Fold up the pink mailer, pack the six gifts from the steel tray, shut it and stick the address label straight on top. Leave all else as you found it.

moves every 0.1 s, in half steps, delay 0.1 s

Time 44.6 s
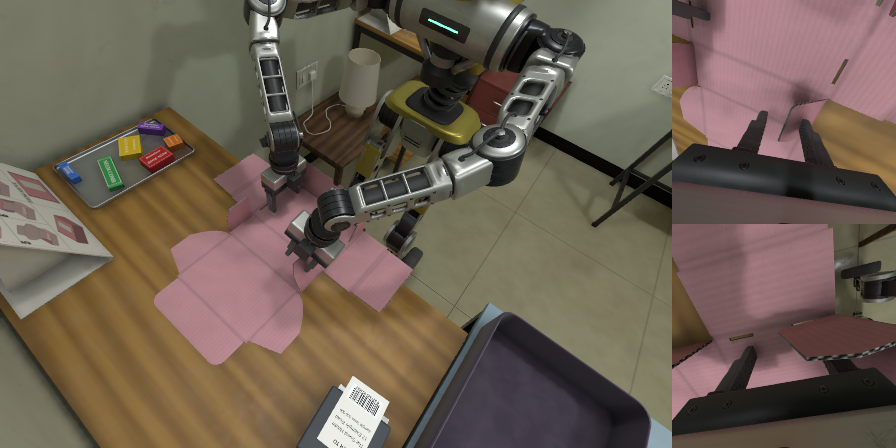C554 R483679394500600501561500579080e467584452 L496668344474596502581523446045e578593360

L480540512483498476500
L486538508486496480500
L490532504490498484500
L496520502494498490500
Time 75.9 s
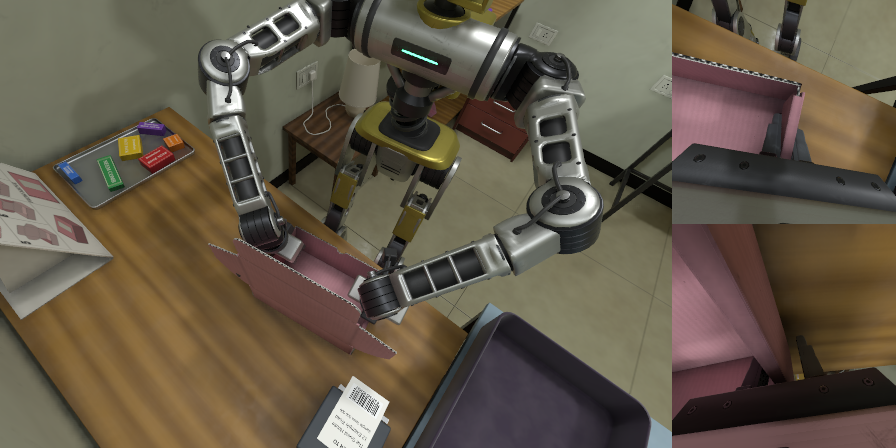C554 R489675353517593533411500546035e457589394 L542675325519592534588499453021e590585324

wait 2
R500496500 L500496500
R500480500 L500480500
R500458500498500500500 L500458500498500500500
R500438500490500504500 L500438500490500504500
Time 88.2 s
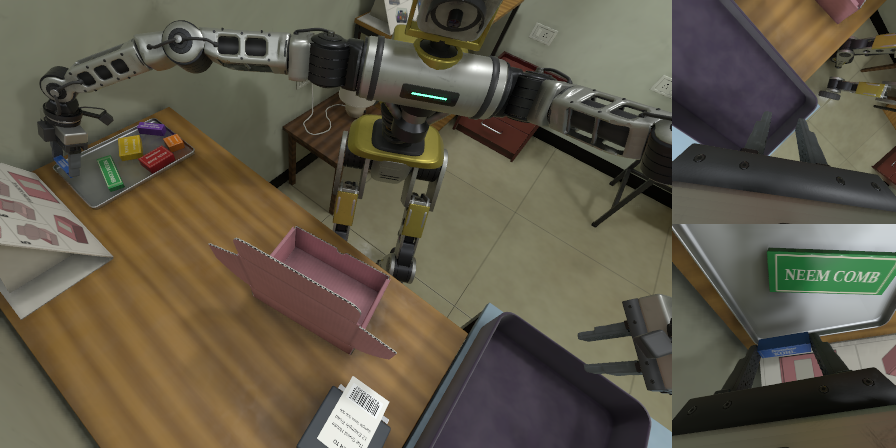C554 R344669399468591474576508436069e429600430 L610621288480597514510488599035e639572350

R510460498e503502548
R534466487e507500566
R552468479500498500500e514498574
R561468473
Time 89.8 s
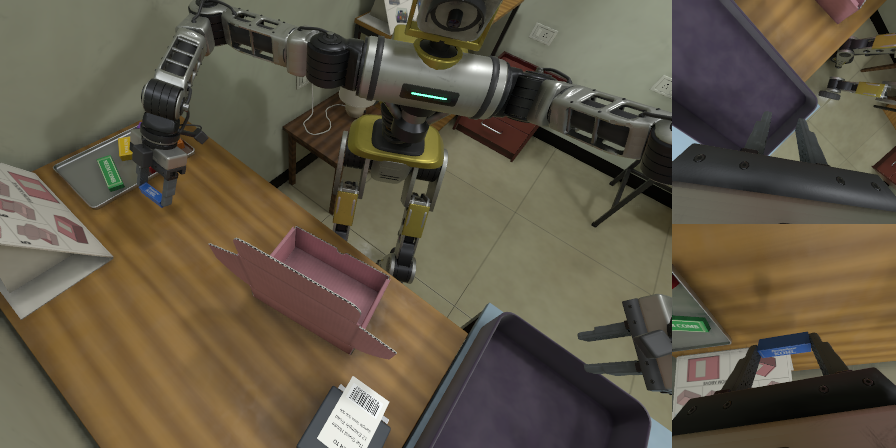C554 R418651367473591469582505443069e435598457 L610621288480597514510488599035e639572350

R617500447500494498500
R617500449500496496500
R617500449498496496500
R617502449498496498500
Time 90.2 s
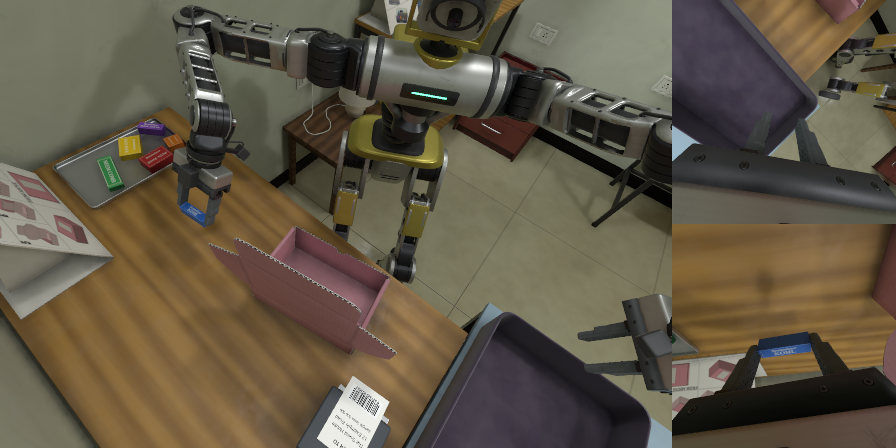C554 R443650356475592468584504446069e431598443 L610621288480597514510488599035e639572350

R615502447498496498500
R617502447500494498500
R617502449500494498500
R617500449498496498500e531492371 Le500500502
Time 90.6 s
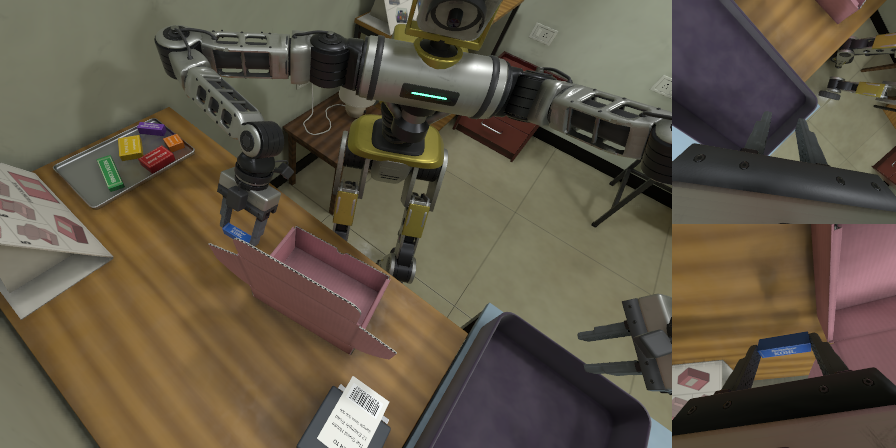C554 R468651345477591467586503449069e430597419 L610621288480597514510488599035e639572350

R617500449498496496500e543492373
R617498449498496498500e559492375
R617500449500494498500e569494382
R611504452500494498500
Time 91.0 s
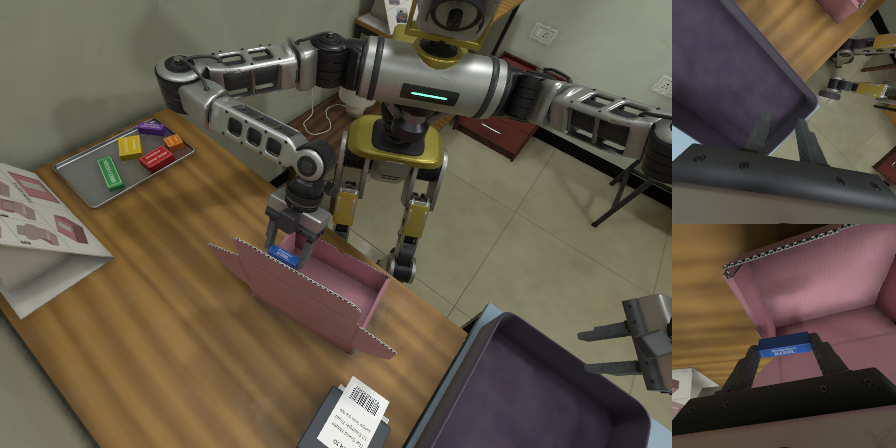C554 R493651335479591465587501451069e439596391 L610621288480597514510488599035e639572350

R591512460
R567520472498498498500
R536516485
hold
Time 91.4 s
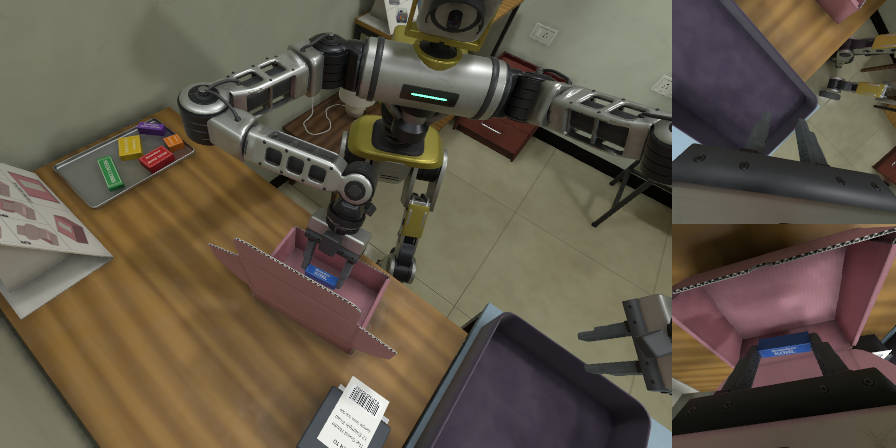C554 R511654327481592464588500453069e453597373 L610621288480597514510488599035e639572350

hold
R498500500
R500506500
R500530500
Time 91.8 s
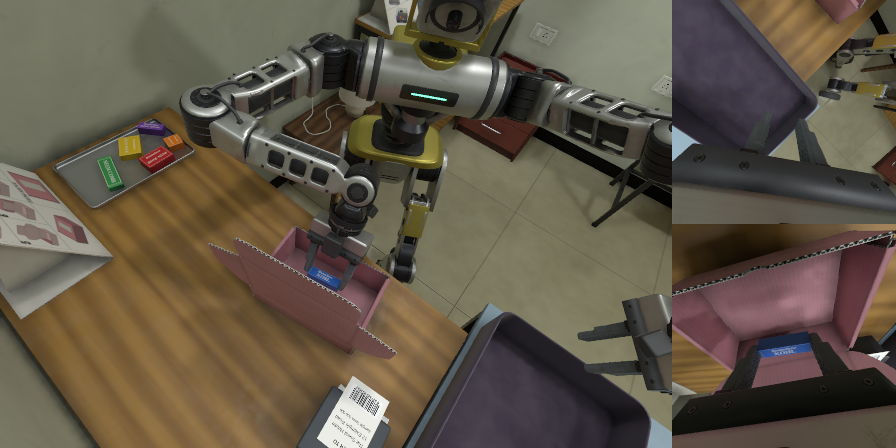C554 R511654327482591464589500453069e454597372 L610621288480597514510488599035e639572350

R502556500
R502568500
R500568500
R500556500
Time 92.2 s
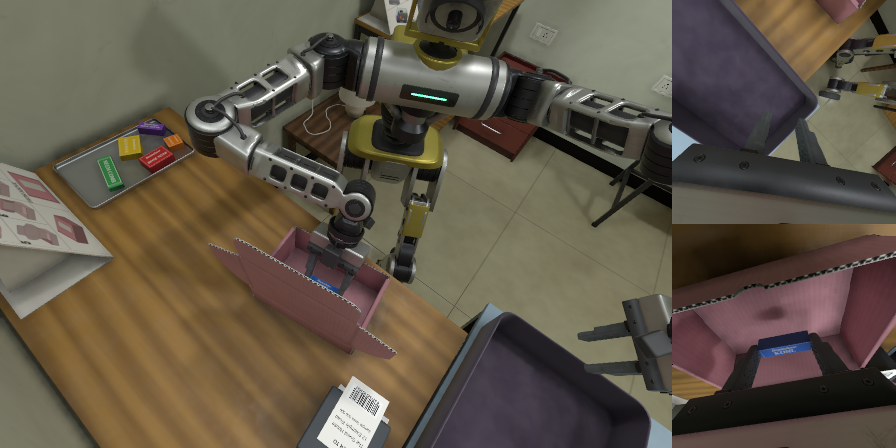C554 R511666327481592464588500453069e455602372 L610621288480597514510488599035e639572350

R500546500
R502534500e504508498
R500528500e504506498
R500516500
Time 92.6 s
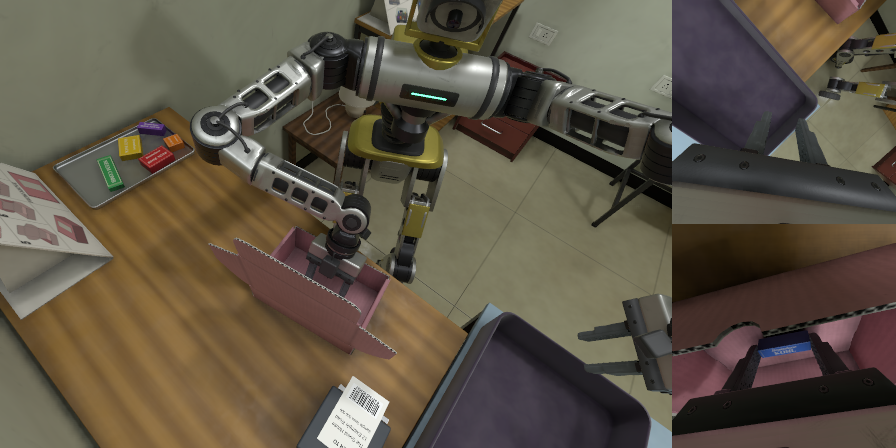C554 R511675327482591464589500454069e456607372 L610621288480597514510488599035e639572350

hold
hold
R500500500500500500500
hold
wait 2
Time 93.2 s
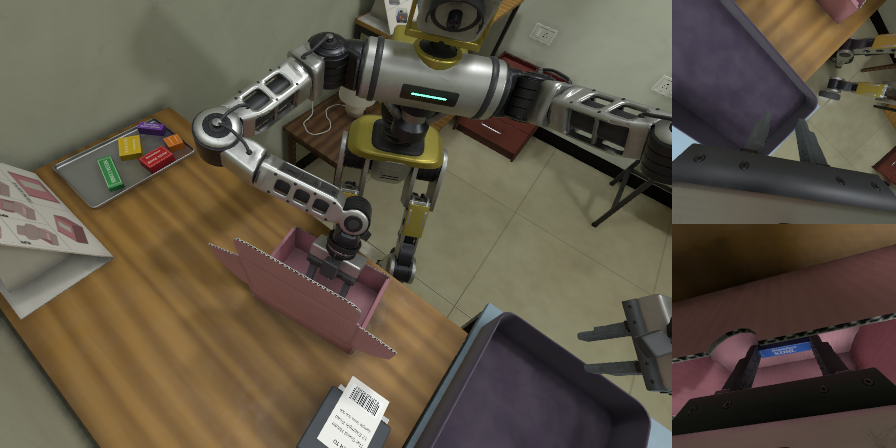C554 R512675327480591464589500453069e457607371 L610621288480597514510488599035e639572350

R500502500500500500514
R500502500500500500511
R500496500
R498458500502500498500
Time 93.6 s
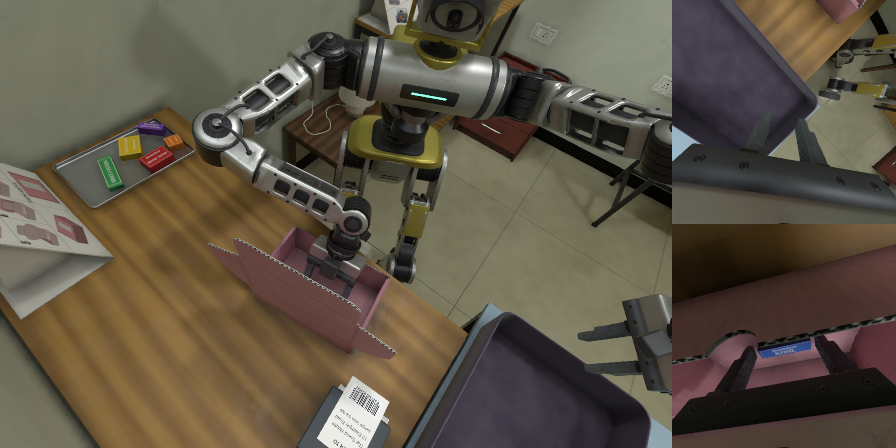C554 R512676327481591464588500453080e457608371 L610621288480597514510488599035e639572350

R496410502
R486386512500500498500
R475392527502502498500
R447432549506506496500e449462553 Le500500500
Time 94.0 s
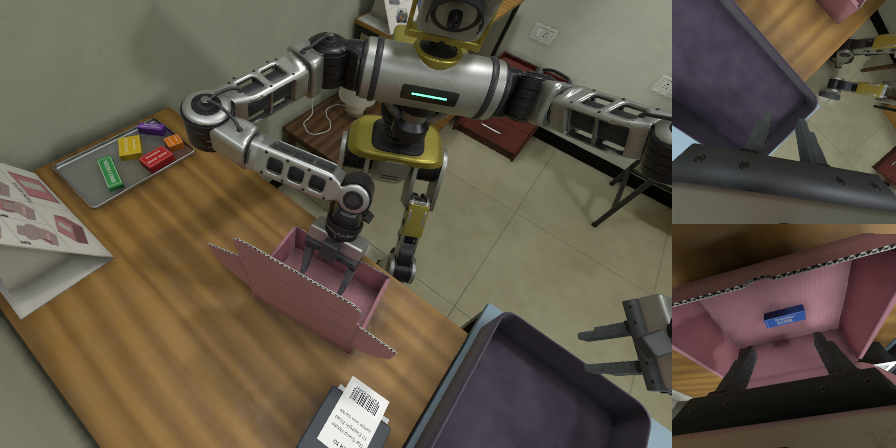C554 R510657328482592464588499453080e454600373 L610621288480597514510488599035e639572350

R422474574508510496500e432480582
R406498588508510496500
R404504592510510494500
R404504594510512494500
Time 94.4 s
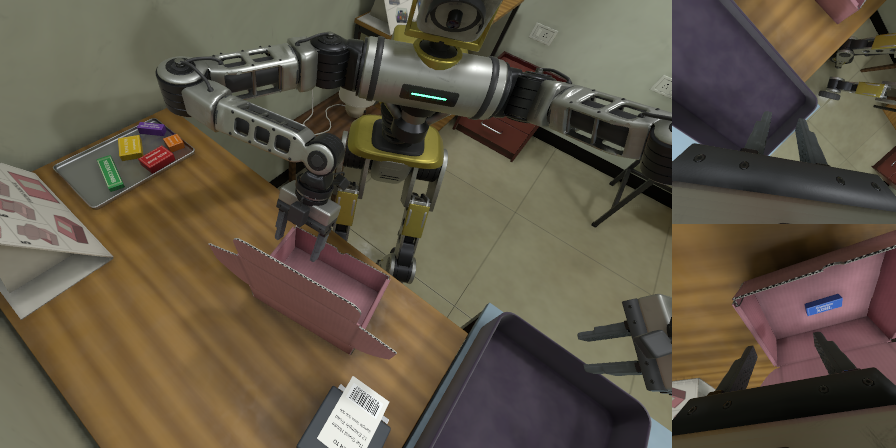C554 R493651344483594470585499448080e440596389 L610621288480597514510488599035e639572350

R404504596510512494500
R406506596510512496500
R406506594510510496500
R406506594510510494500
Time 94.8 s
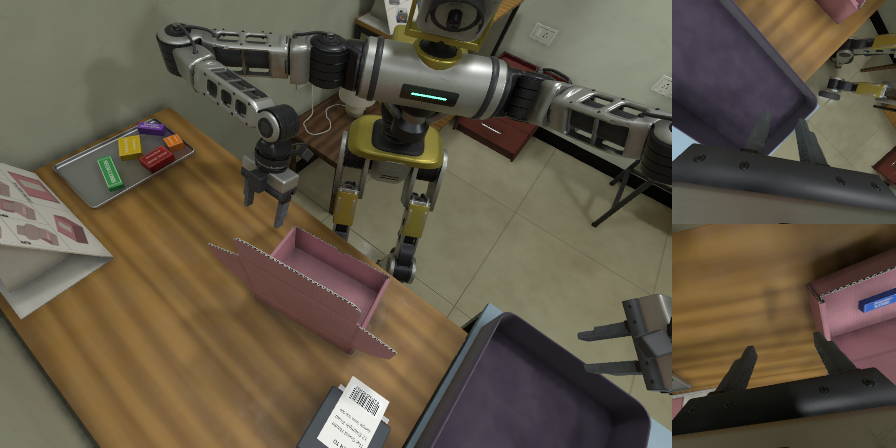C554 R473652364485596477581499441080e429597422 L610621288480597514510488599035e639572350

R406506594508512494500e534506665
R406506594508512496500e549510653
R406506592510510494500e557508633
R406508592510510494500e562502609
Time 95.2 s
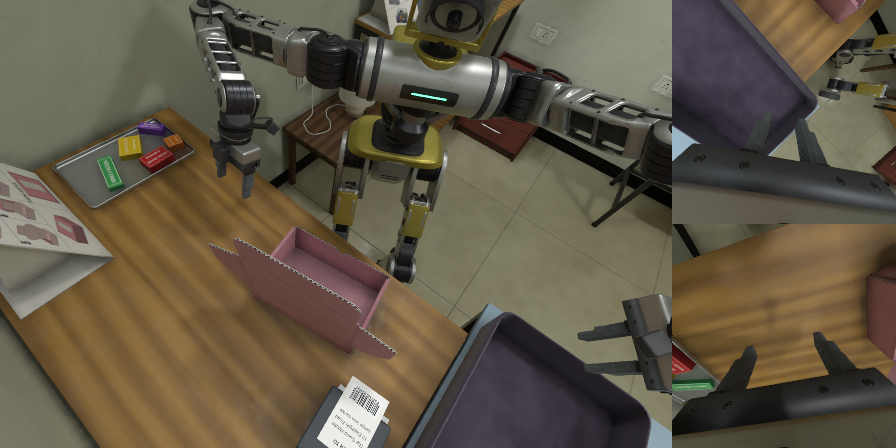C554 R453653384488598484576498435080e435599458 L610621288480597514510488599035e639572350

R406508592508512494500e564502593
R406510590508512494500e558502575
R406514590508510494500e547496553
R406516590508510494500e537496537
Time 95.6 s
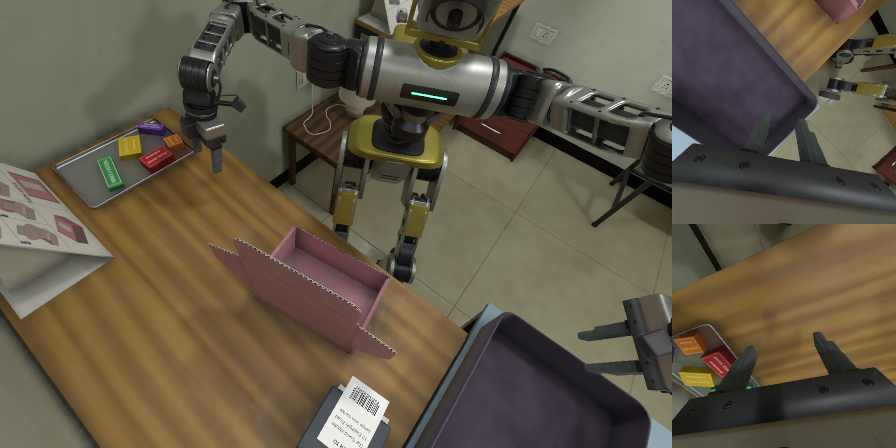C554 R432655403493599490570498429080e448599478 L610621288480597514510488599035e639572350

R406514590508510494500e527498525
R406514592508510494500e514500512
R406514592508510494500e506498506
R412514586508510494500e496500496
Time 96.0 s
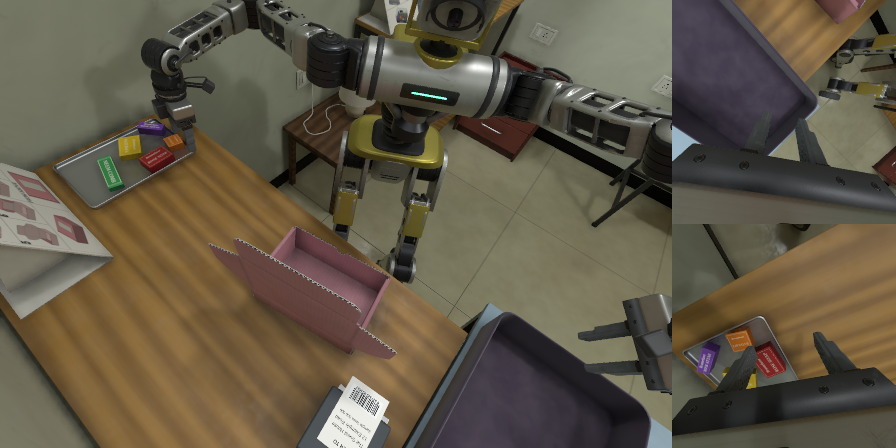C554 R412658423498600496564498423080e454599484 L610621288480597514510488599035e639572350

R422512576508508496500
R449508549504506498500
R478504518
R496500500
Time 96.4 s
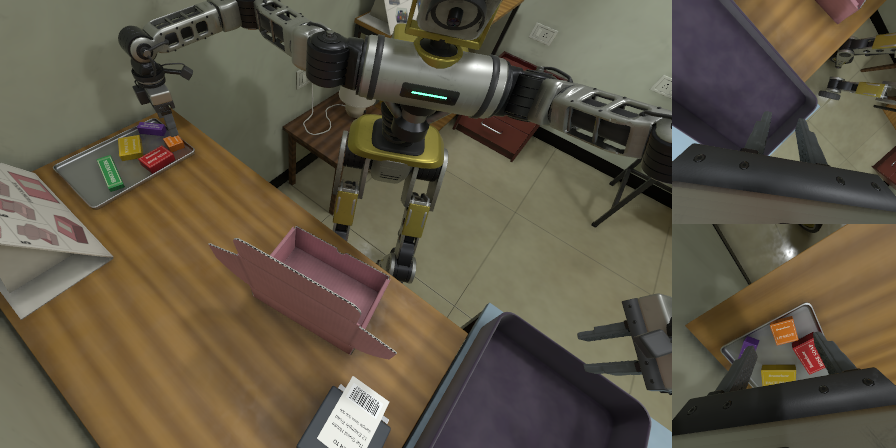C554 R399661437501600499560499420080e453598483 L610621288480597514510488599035e639572350

hold
R500502498502500500475
R500522498
R500548500
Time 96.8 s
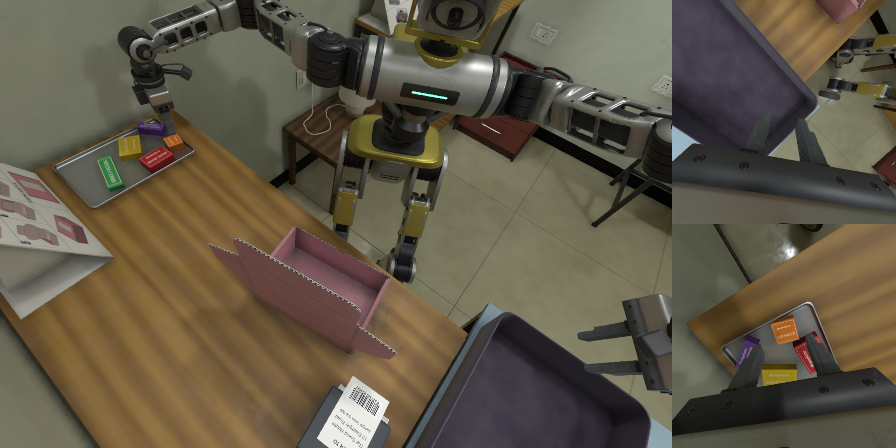C554 R399661436501600500560499420055e453598483 L610621288480597514510488599035e639572350

R500556500
R500550500e500522498
R500540500e500520498
R500532500
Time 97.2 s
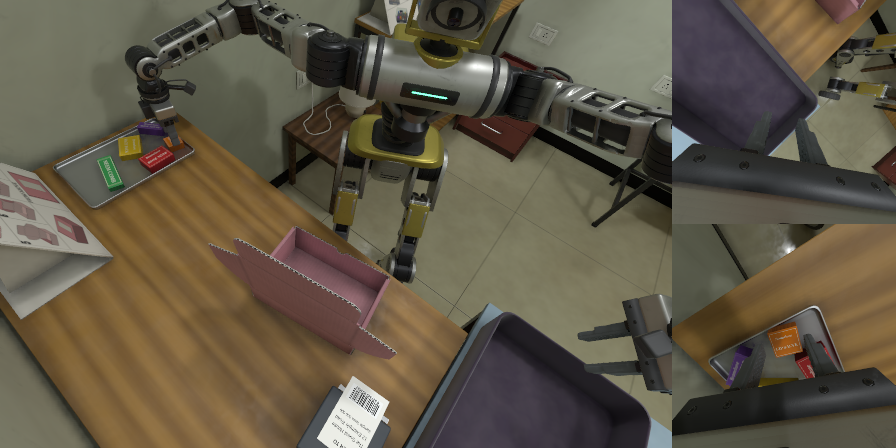C554 R399672436501600500560499420055e452601482 L610621288480597514510488599035e639572350

R500518500
R500506500
hold
R500500500
R500500500500500500480
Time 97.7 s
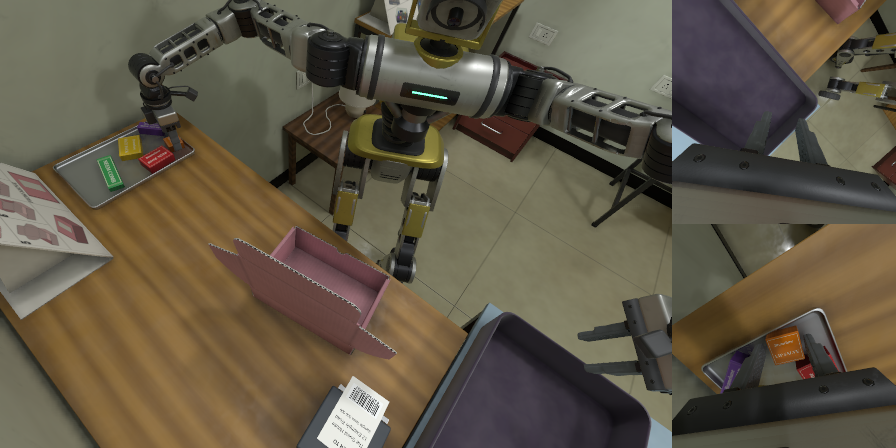C554 R399675436501600500560500420055e452603481 L610621288480597514510488599035e639571350

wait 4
R500500500500500500490
hold
hold
R500450500
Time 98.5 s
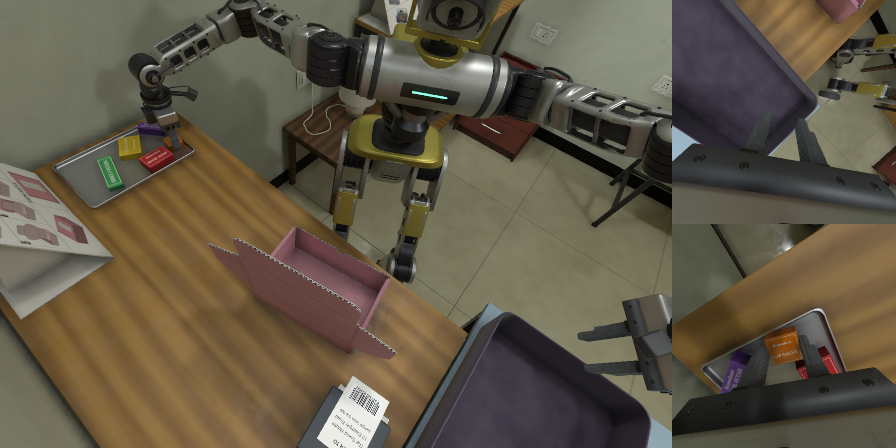C554 R399675436501600500560499420042e452603481 L610621288480597514510488599035e639571350

R506402494e512472514
R535402473500496500500
R563432451500494500500
R583458432500492500500e504490506
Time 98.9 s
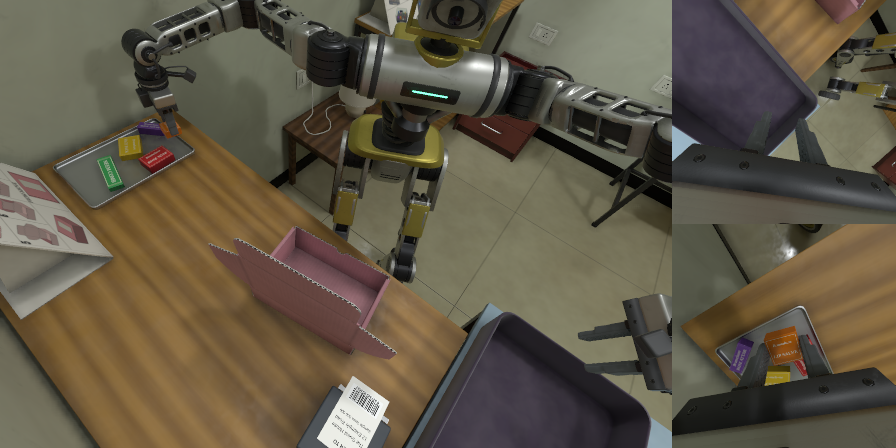C554 R403659432500600500561500421042e453598483 L610621288480597514510488599035e639571350

R592476424500490498500e494500498
R596484420500490498500e484502488
R596486418500490498500
R596486418498490498500
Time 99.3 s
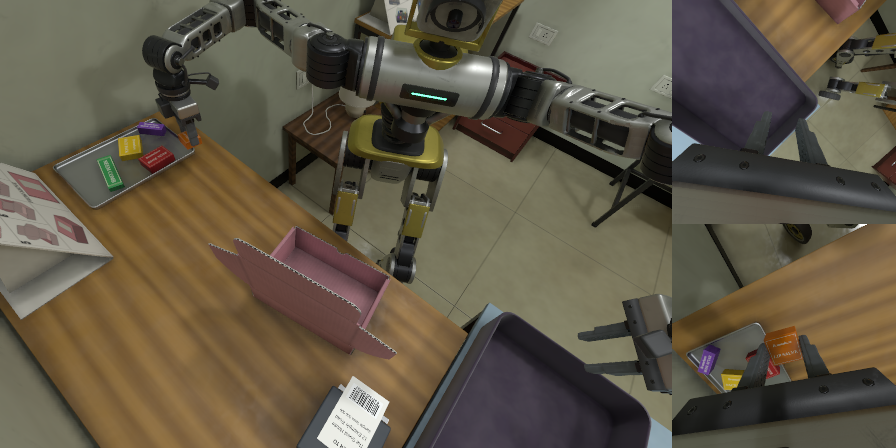C554 R423653416500600500567500425042e453597483 L610621288480597514510488599035e639572350

R596486420498490498500e461500457
R596488420500490498500e451506441
R596490418500490500500
R596492418500490500500
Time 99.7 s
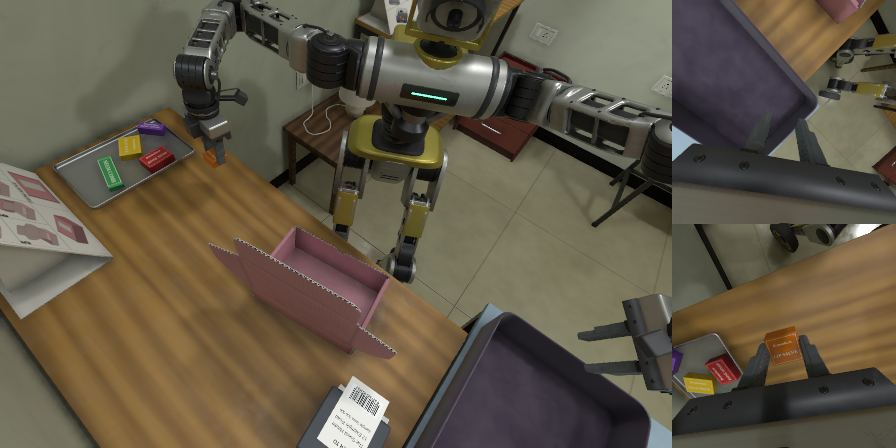C554 R443651399500600500572500431042e444597474 L610621288480597514510488599035e639572350

R596494420500490498500
R596496420498492498500
R596496422498492498500
R594498422500490500500
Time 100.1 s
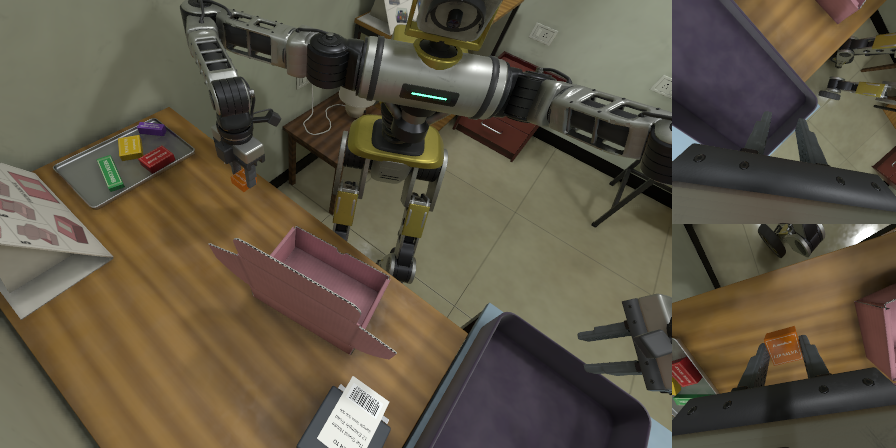C554 R464650382500600500576500436042e433596451 L610621288480597514510488599035e639572350

R594500422500490500500
R594500420500490498500
R592500420498490498500e521500351
R592500420498490500500e537496359
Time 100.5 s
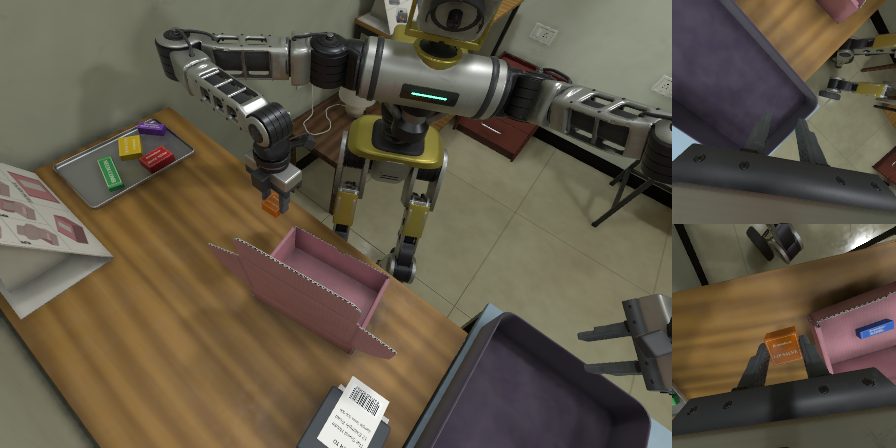C554 R484649366501600501581500442042e430598418 L610621288480597514510488599035e639572350

R594500418498490500500e551496365
R596502420500490498500
R596502420500490498500
R594502422498490500500
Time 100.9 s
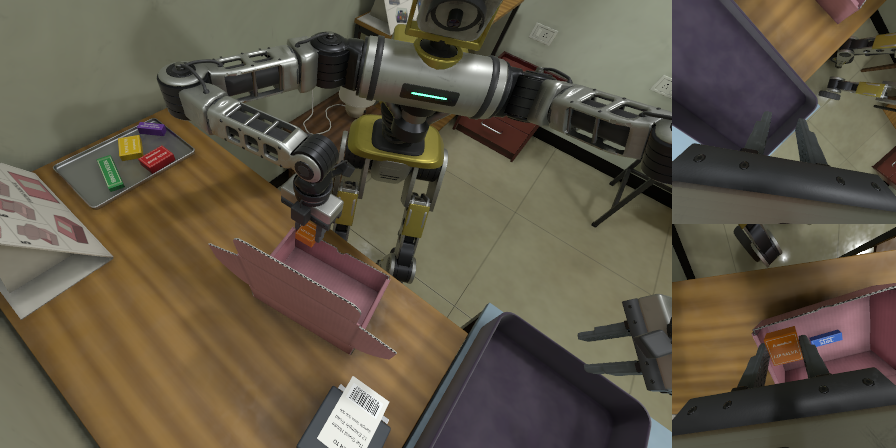C554 R504650349501600501585500448042e440597389 L610621288480597514510488599035e639572350

R590504424498492500500
R573512438498492500500
R551520455
R525516475
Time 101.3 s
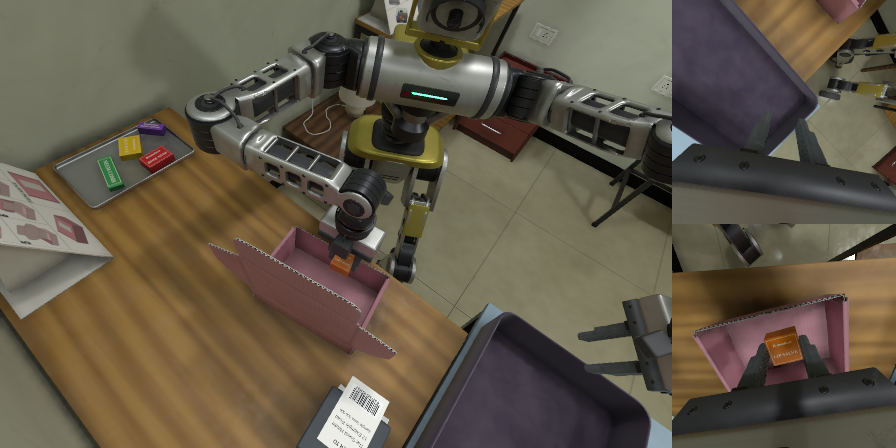C554 R522651335500600501588500453042e457598370 L610621288480597514510488599035e639572350

R508506492
hold
hold
R500528498
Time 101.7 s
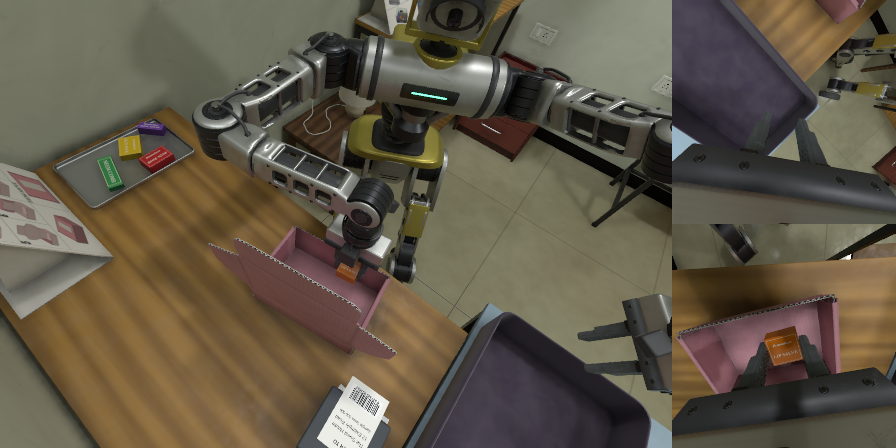C554 R524653333500600500588500453042e461599367 L610621288480597514510488599035e639572350

R500558498
R498572500
R498568500
R500558500e500520502
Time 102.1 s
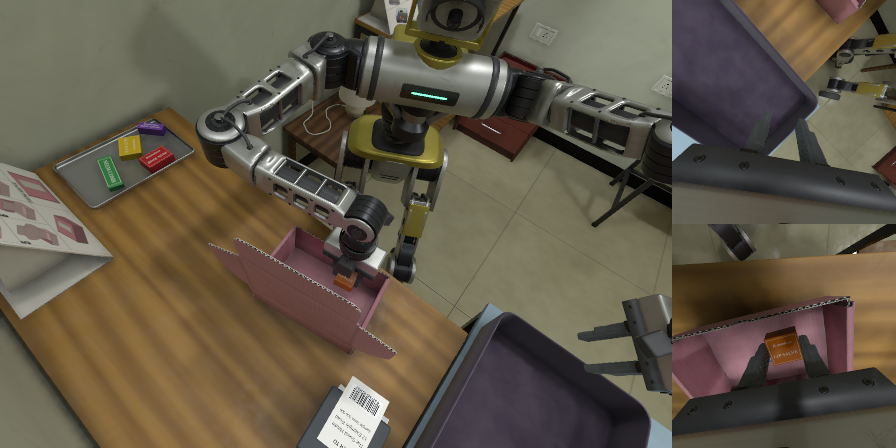C554 R524664332500600500588500453042e461604368 L610621288480597514510488599035e639572350

R500546500500498498500
R500534498
R500528500500500500500
R502518502
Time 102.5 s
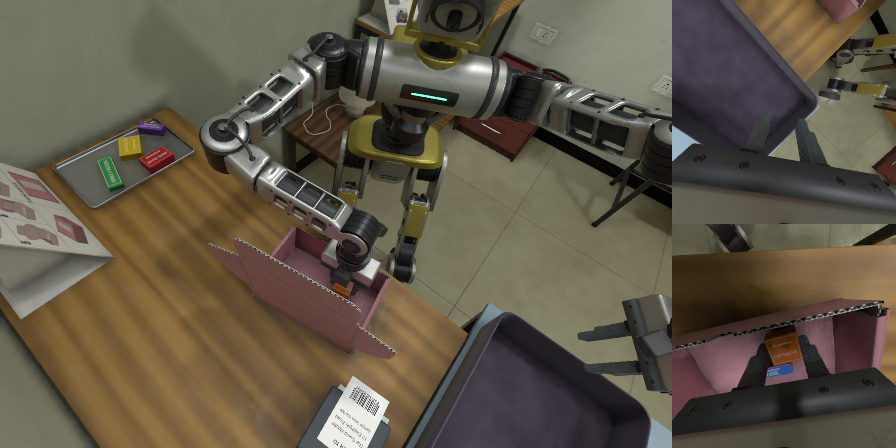C554 R524674332501600500589499454042e461608368 L610621288480597514510488599035e639572350

hold
R500500500
hold
R500500500500500500515
R500500500500500500511
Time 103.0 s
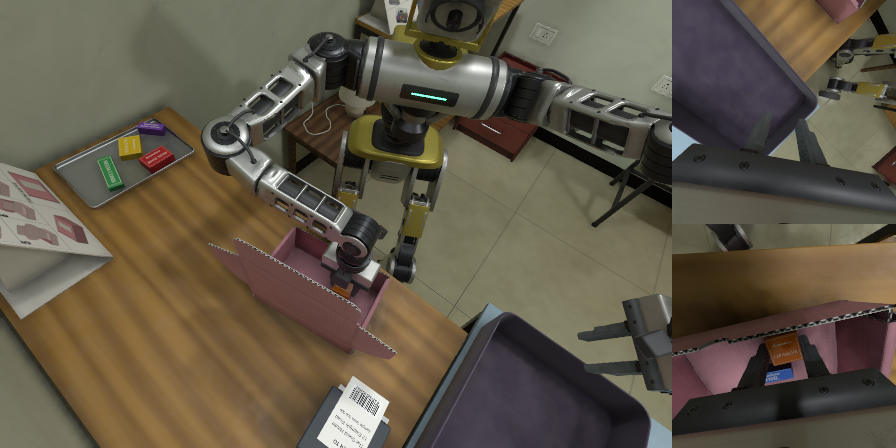C554 R524675332501600500588500453042e462609368 L610621288480597514510488599035e639572350

hold
hold
R500490500
R500444500
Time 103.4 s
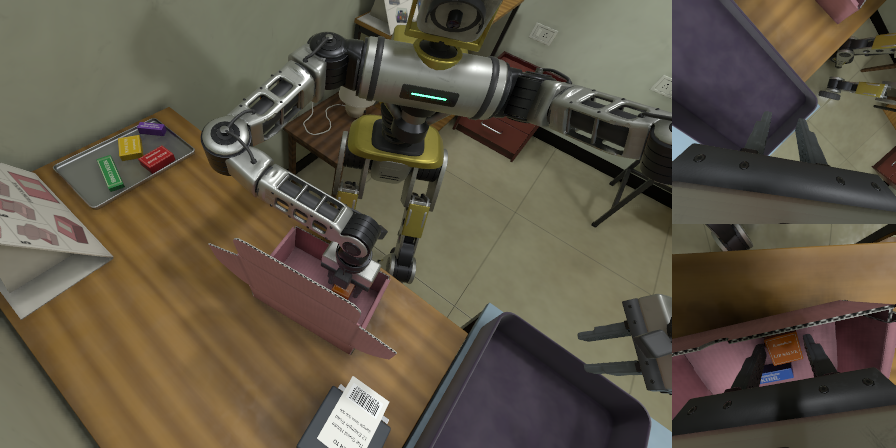C554 R524675332501600500589500453053e462609368 L610621288480597514510488599035e639572350

R496396502
R480386514500498500500
R461406533500496500500
R431446556500494500500
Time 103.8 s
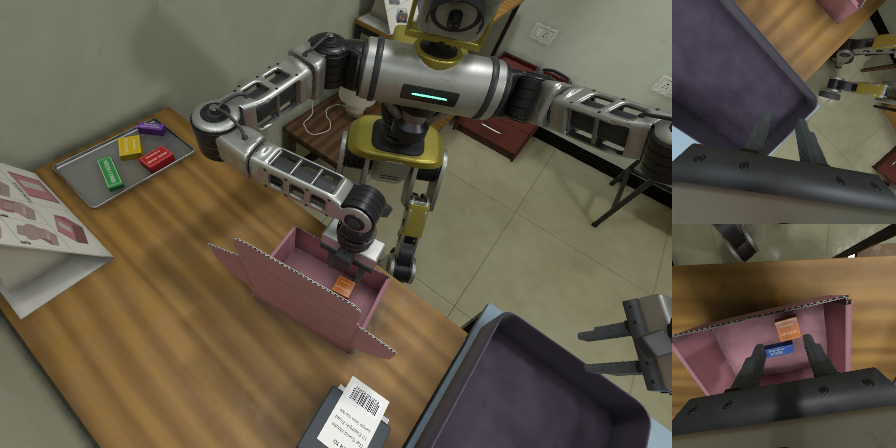C554 R521656334501600500589499454053e459602369 L610621288480597514510488599035e639572350

R410482574502492500500
R400502582502490500500
R398504584502490500500
R398504584502490502500
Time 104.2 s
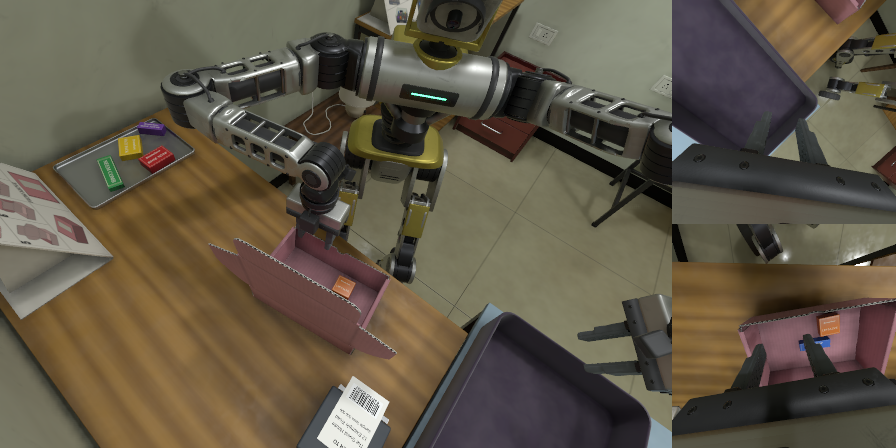C554 R502651350501600499592499460053e443599385 L610621288480597514510488599035e639572350

R398504582502490502500
R396504582502490500500
R396504584502490500500
R398502584500490500500
